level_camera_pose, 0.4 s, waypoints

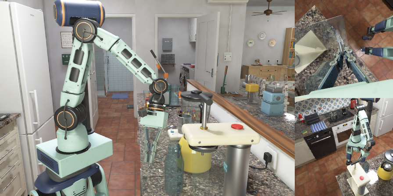R 5 433 822, -14 94 -32, -92 0 38, 7. Camera 1504, 0 23 97, 100 1 0
R501608456486594468408500538007

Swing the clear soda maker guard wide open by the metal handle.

R501608456486594468408500539000
